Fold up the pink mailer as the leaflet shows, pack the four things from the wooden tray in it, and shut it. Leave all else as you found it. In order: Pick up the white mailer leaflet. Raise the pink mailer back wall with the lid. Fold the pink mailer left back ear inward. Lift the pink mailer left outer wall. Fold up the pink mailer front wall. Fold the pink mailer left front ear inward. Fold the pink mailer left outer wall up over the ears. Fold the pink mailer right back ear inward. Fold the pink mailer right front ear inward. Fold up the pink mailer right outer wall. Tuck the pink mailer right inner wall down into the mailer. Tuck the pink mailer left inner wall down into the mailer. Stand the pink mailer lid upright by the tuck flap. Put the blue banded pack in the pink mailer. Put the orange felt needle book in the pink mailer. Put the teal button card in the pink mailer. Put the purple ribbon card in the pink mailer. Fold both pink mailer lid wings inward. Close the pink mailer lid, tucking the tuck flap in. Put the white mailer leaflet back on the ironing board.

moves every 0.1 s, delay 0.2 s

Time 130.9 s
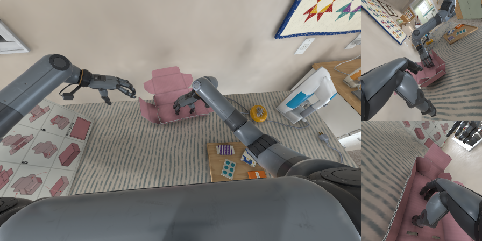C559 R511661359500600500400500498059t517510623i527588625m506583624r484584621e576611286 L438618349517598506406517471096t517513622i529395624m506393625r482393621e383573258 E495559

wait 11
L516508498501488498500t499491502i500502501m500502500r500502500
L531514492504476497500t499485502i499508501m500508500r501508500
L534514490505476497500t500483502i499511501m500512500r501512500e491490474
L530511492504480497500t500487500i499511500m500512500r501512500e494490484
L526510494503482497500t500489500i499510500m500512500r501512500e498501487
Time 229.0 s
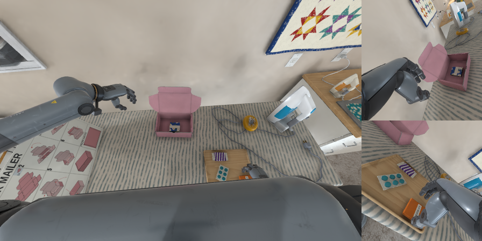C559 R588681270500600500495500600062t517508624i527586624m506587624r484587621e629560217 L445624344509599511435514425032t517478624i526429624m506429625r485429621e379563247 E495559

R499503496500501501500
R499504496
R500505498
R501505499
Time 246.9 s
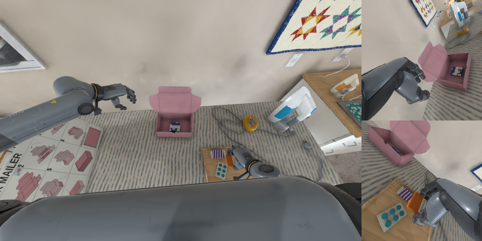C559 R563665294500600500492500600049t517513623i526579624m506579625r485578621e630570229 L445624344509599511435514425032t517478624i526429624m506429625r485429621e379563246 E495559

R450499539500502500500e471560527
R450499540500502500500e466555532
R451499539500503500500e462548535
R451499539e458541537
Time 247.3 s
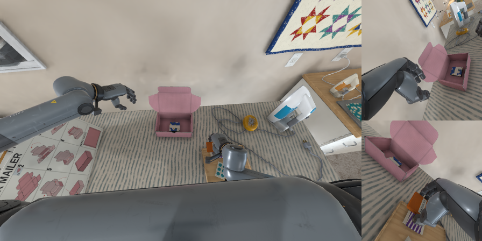C559 R541665311500600500495500600049t517513623i526579624m506579625r485578621e618597241 L445624344509599511435514425032t517478624i526429624m506429625r485429621e379563246 E495559

R452499538501502500500e456533538
R453499538501503500500e454526538
R453499538500503501500e453519538
R451500538500502501500
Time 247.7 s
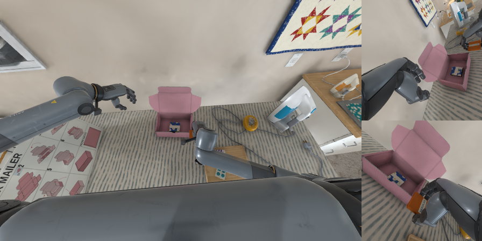C559 R520665328501600500499500600049t517513623i526579624m506579625r485578621e598613258 L445624344509599511435514425032t517478624i526429624m506429625r485429621e379563247 E495559

R452500538500502500500
R456502535501502500500
R469514525
R484526513501501501500
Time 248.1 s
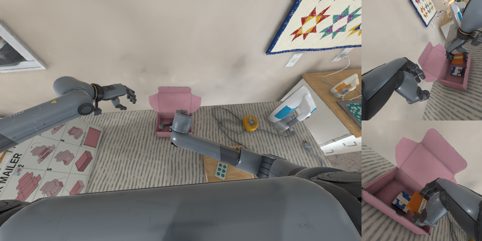C560 R499666344501600500502500600049t517513623i526579624m506579625r485578621e576617273 L445624344509599511435514425032t517478624i526429624m506429625r485429621e379563246 E495559

R496529505
R502527500e497500500
R502522499
R502518500
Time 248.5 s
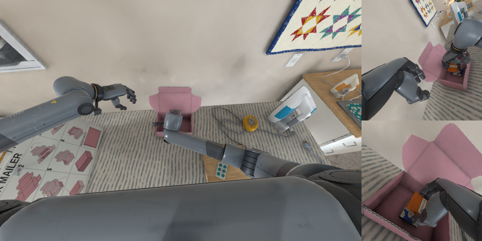C559 R494678348501600500503500600049t517513623i526579624m506579625r485578621e569617275 L445624344509599511435514425032t517478624i526429624m506429625r485429621e379563247 E495559

R500514500
R500509500
hold
R501501499
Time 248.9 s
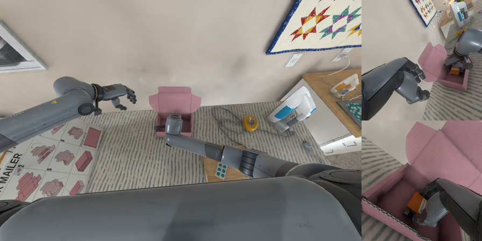C560 R494684348500600500503500600049t517513623i526579624m506579625r485578621e568617275 L445624344509599511435514425032t517478624i526429624m506429625r485429621e379563246 E495559

hold
hold
Rt501512499i500493500m500496499
Rt500504500i500498500m500499500r500499500
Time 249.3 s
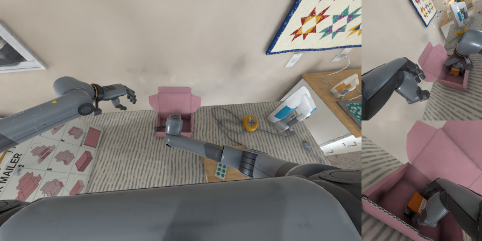C559 R494684348500600501503499600049t517513623i526579624m506579625r485578621e568617275 L445624344509599511435514425032t517478624i526429624m506429625r485429621e379563247 E495559

Rt500499500i500501500m500501500r500501500
R501500500t500499500m500502500r500502500
Rt500499500i500502500m500502500r500502500
Rt500498500i500502500m500503500r500503500
Rt500496500i500505500m500505500r499506500
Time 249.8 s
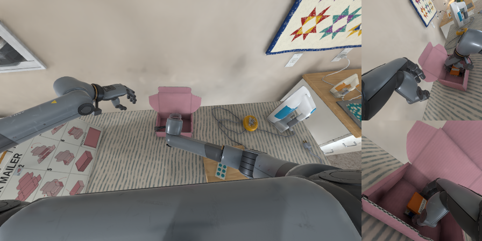C559 R494684348500600501503499600053t517511624i527581625m506580625r485579621e568617275 L445624344509599511435514425032t517478624i526429624m506429625r485429621e379563246 E495559

Rt500497500i500504500
hold
hold
hold
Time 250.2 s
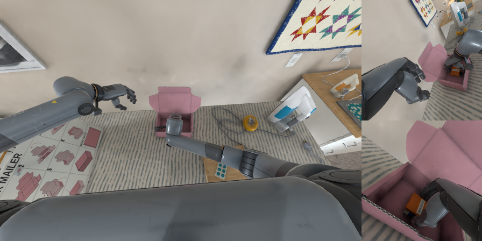C559 R494684348500600501503499600061t517508624i527585625m506585625r484585621e568617275 L445624344509599511435514425032t517478624i526429624m506429625r485429621e379563247 E495559

hold
R500499500
R500492501499500500500
R501484501
R501473501
R501464500
R500458500e507496506
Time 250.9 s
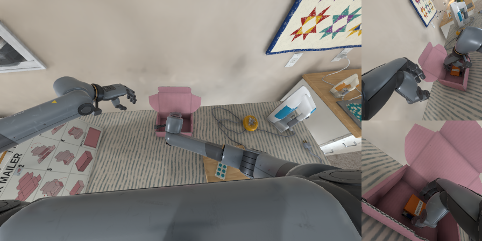C559 R495679348500600500503500600061t517508624i527585625m506585625r484585621e570617275 L445624344509599511435514425032t517478624i526429624m506429625r485429621e379563246 E495559

R503460496500498500500t500501500r500499500e511496506
R519477481500490499500t500505500i500497500m500499500
R536496464500481499500t500502500i500498500
R545505455500477500500t500504500i500497500m500498500
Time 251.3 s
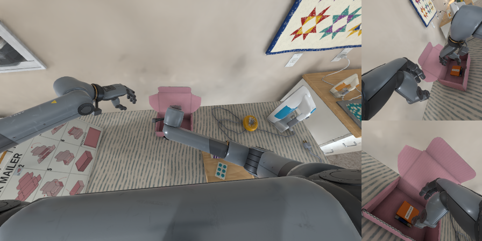C560 R496662347500600500500500600060t517508624i527585625m506585625r484585621e578616275 L445624344510599511435514425032t517478624i526429624m506429625r485429621e379563246 E495559

R546506454499476500500t500499500i500501500m500499500e566476468
R546507453499476500500i500501500e565465470
R544507454499476500500e559458471
R543508454499476500500e553451473
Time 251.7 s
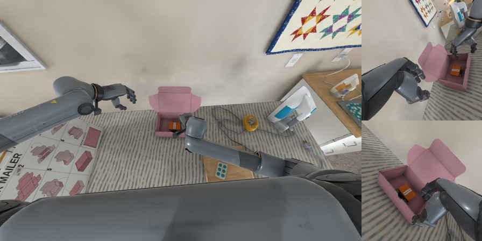C559 R515664328500600500466500594056t517511624i527583625m506584625r484585621e606606261 L445624344509599511435514425032t517478624i526429624m506429625r485429621e378563247 E495559

R543507454499476500500e546444477
R545507454499476500500
R546507453499476500500
R546508453499476500500
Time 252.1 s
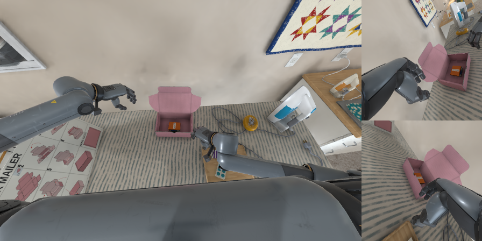C560 R534666308500600500435500576057t517510624i527584625m506584625r484585621e626583250 L445624344510599511435514425032t517478624i526429624m506429625r485429621e379563246 E495559

R545509454499477500500
R545514455499481500500
R541518458499487500500
R526513472499493500500
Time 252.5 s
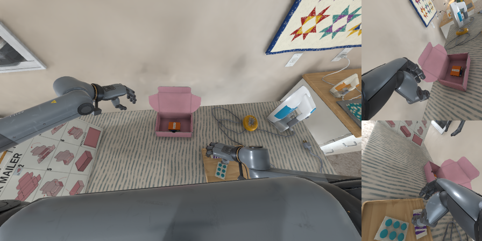C559 R553669288500600500413500550057t517510624i527584625m506584625r484585621e633562242 L445624344509599511435514425032t517478624i526429624m506429625r485429621e378563247 E495559

R510505489
hold
hold
hold
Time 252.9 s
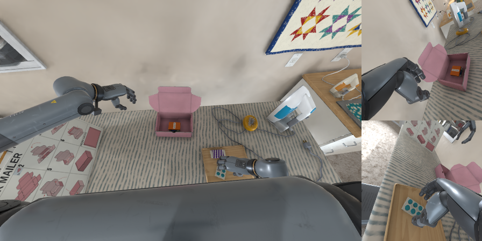C559 R562673279500600500409500542057t517510624i527584625m506584625r484585621e633560237 L445624345509599511435514425032t517478624i526429624m506429625r485429621e378563247 E495559

hold
Rt500499500i500501500m500499500
Rt500494500i500506501m500488496r501493498
Rt500487500i501514501m500470481r502473488
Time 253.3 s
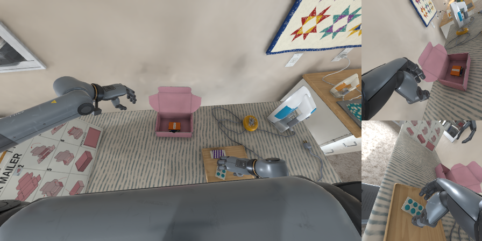C560 R562673278500600500409500542057t517510624i527584625m506584625r484585621e633560236 L445624344509599511435514425032t517478624i526429624m506429625r485429621e379563246 E495559

Rt500483499i501515500m500465463r503461470
Rt501487499i501513498m500475461r502466457
Rt501489498r501484461
Rt500494499i500504499r500496477
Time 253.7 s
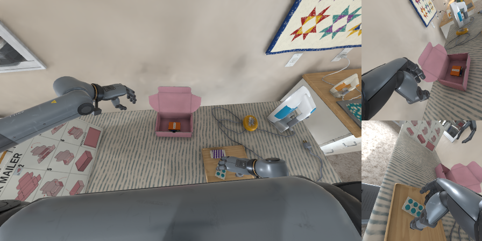C559 R562673278500600500409500542062t517495623i528600625m506549595r487549599e633560237 L445624344509599511435514425032t517478624i526429624m506429625r485429621e379563246 E495559

Rm500499494
Rm500500495r500500497
hold
R500501501t500505501i500495501
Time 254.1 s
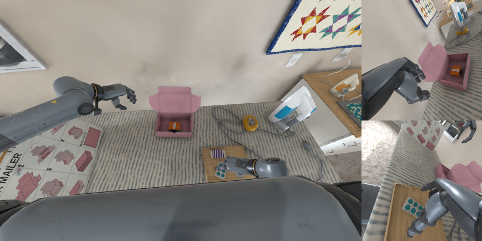C559 R562673278500600500409500542071t517487622i529605624m506543577r487540568e633560237 L445624344509599511435514425032t517478624i526429624m506429625r485429621e379563247 E495559

R500504501t500510501i499489501
R500506500t500510501i499489501
R500506499t500511499i499488496
R500506499t500511494i499488491
